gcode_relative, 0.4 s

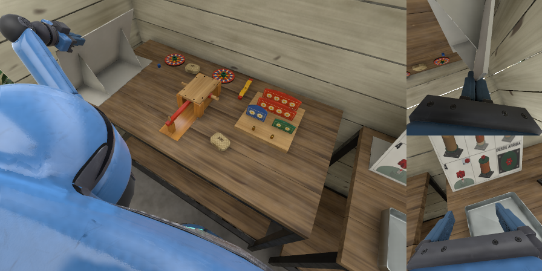R 453 -441 107, 81 -14 -57, -17 -99 0, 94. L 442 830 260, 77 32 -55, 0 87 50, 7. Base. Head 32 55. Camera 91 38 633, 49 30 -82, 53 -85 0

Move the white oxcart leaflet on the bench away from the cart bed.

T2 G91 G1 X0.5 Y-0.1 Z-0.2 A0.0 B0.0 C-0.2 S36.0
